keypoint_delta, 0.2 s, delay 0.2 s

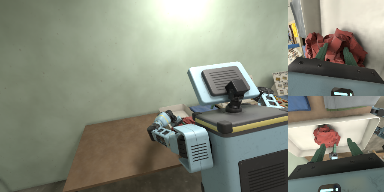R 512 615 1081, -28 96 -9, 31 0 -95, 69. L 293 817 1060, 68 73 -4, -73 68 5, 50. Base. Camera 906, -4 40 92, 100 9 0

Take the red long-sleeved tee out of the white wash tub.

L500501500507493500493507500 B500500500
